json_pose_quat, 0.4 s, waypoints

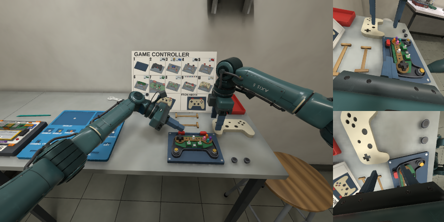R 564 -194 81, 0 0 -100, -100 4 0, 64. L 562 -58 47, -20 -85 -48, -97 24 -1, 0. Base. Head 0 36. Camera 116 0 448, 81 0 -58, 0 -100 0
{"right": {"position": [0.564, -0.194, 0.081], "rotation": [0.001, -0.694, 0.720, -0.001], "gripper": 0.064}, "left": {"position": [0.562, -0.058, 0.047], "rotation": [0.397, 0.531, -0.678, 0.317], "gripper": 0.000}, "base": [0.000, 0.000, 0.000], "head": [-0.001, 0.620]}

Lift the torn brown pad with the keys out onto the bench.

{"right": {"position": [0.531, -0.135, 0.082], "rotation": [-0.002, -0.694, 0.720, 0.000], "gripper": 0.058}, "left": {"position": [0.562, -0.057, 0.039], "rotation": [0.392, 0.534, -0.681, 0.312]}}
